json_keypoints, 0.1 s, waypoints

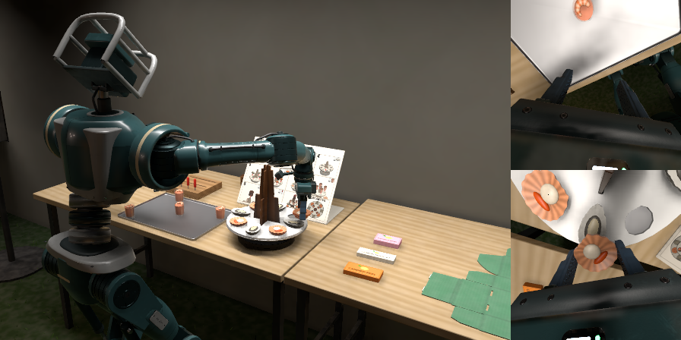R 542 -353 871, -1 0 -100, 79 62 -1, 61. L 341 180 911, 1 0 -100, -58 -82 -1, 73. Base. Camera -759 -1151 1543, 75 58 -32, 61 -79 0
{"right": {"points": [543.2, -353.8, 991.4, 510.0, -378.3, 871.7, 573.7, -328.4, 871.2]}, "left": {"points": [339.8, 179.7, 1031.2, 313.7, 142.1, 910.9, 367.4, 217.8, 911.5]}, "base": [0.0, 0.0, 0.000]}

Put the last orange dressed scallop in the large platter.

{"right": {"points": [567.3, -344.4, 992.3, 532.7, -364.9, 872.6, 599.6, -324.2, 871.9]}, "left": {"points": [339.7, 180.5, 1031.5, 313.7, 142.6, 911.4, 367.3, 218.5, 911.7]}, "base": [0.0, -0.1, 0.000]}
